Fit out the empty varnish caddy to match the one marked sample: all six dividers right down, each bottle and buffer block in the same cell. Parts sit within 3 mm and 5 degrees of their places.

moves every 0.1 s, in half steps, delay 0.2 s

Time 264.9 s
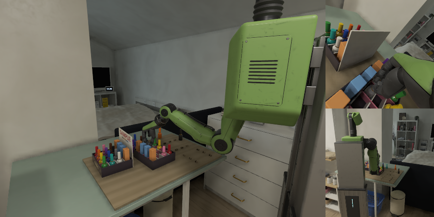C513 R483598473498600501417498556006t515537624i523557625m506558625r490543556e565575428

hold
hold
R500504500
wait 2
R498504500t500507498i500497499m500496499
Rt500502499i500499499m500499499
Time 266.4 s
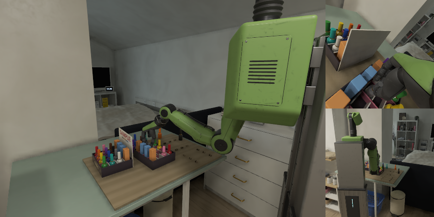C513 R482599473498600501417498556019t514530624i523563625m506565625r490542558e565575428

R500498500500500500500t501499500r500500504
R500486502498504500500
R497476508496508502500t500495500i500505500m500505500
R492476527500510502500t500495500r500500501
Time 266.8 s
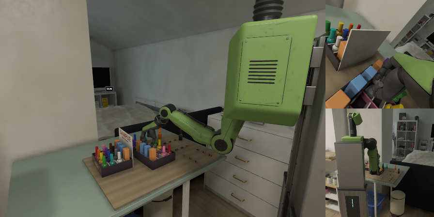C513 R482598473498600500417498556022t515529624i524565625m507566625r490540565e565575429

R486480549502510500500m500503500
R480484572504514498500
R478490590504516498500
R479494599504516496500
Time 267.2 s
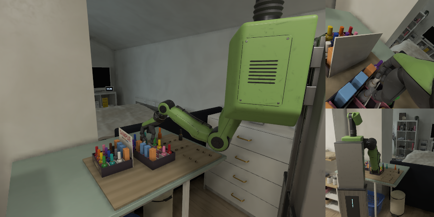C513 R480593481498600501422498562031t515524624i524570625m506570625r490540566e560572437

R481496599502518496500
R483498599502520498500
R485498599502520500500
R488500587500518500500
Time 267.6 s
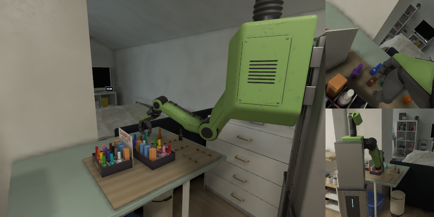C513 R475592502500600502431499572031t515524624i524570625m507570625r490540566e553564451

R492502570498516500500
R494502546498512500500
R498500528498508502500
R501500512
